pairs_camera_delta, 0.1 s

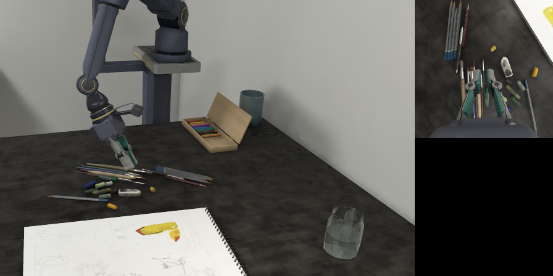R -204 64 1299, 42 87 27, -19 38 -91, 12. Camera 643, 7 -92 -39

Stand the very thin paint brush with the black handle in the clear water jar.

position x=+3 y=+5 z=+1 rotation rx=+0.0 ry=+0.1 rz=+0.1
